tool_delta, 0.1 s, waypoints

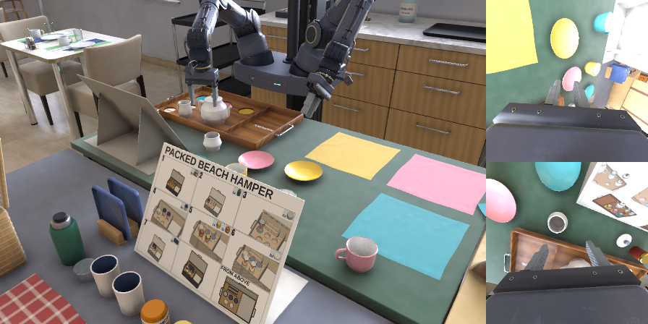R -158 535 1335, 0 100 1, -96 -1 27, 75. L 200 545 1237, -47 77 -44, -56 -64 -52, 25. Base. Camera 711, -2 51 86, 100 3 0

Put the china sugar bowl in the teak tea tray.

R521471531501500497499 L500500500500500500500 B500500500
